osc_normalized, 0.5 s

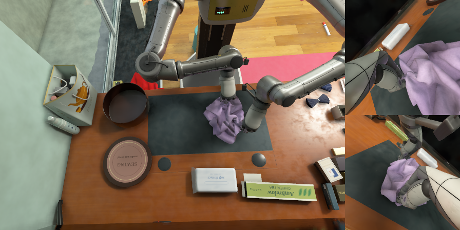R 490 -39 17, 0 0 -100, 100 0 0, 0, tips 17 41 135, 19 54 135, 7 48 68, -11 46 61. L 636 19 17, 1 0 -100, -91 42 0, 0, tips 17 -43 135, 18 -57 136, 7 -47 71, -11 -44 62. Camera 882 -266 856, -36 -5 -93, 3 100 -7

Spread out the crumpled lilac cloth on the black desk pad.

[0.058, -0.037, 0.220, 0.002, -0.010, 0.015, 1.00, 0.000, 0.000, 0.000, 0.000, 0.000, 0.000, 0.000, 0.002, -0.006, 0.000, 0.007, -0.004, 0.050, 0.018, 0.222, 0.002, 0.002, 0.029, 1.00, 0.000, 0.000, 0.000, 0.000, 0.000, 0.000, 0.000, -0.007, -0.012, 0.000, -0.013, -0.004]
